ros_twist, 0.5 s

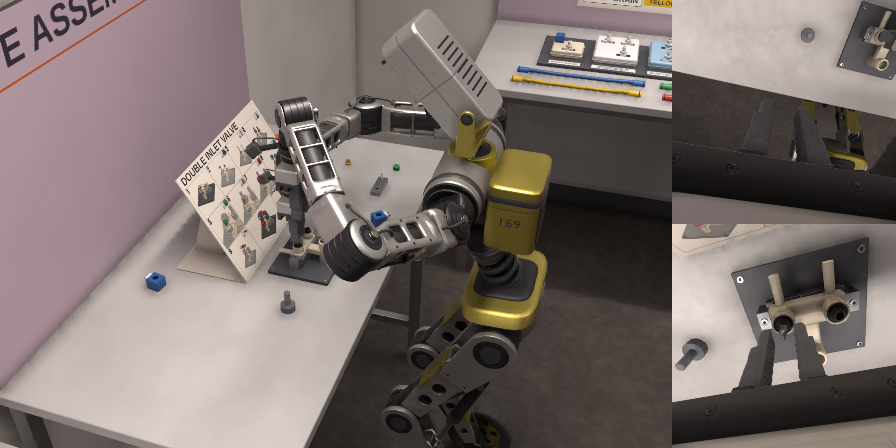R 422 96 96, -1 0 -100, 1 -100 0, 22. L 319 301 322, 0 0 -100, 1 -100 0, 23. Base. Camera -211 1453 1190, 30 -76 -58, -94 -35 -2

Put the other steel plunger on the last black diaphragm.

right_twist: {linear: {x: -0.021, y: -0.120, z: 0.048}, angular: {x: 0.00, y: -0.01, z: -0.14}}
right_gripper: {position: 0.022}
left_twist: {linear: {x: 0.000, y: 0.000, z: 0.000}, angular: {x: 0.00, y: 0.00, z: 0.00}}
left_gripper: {position: 0.023}
cmd_vel: {linear: {x: 0.000, y: 0.000}, angular: {z: 0.000}}
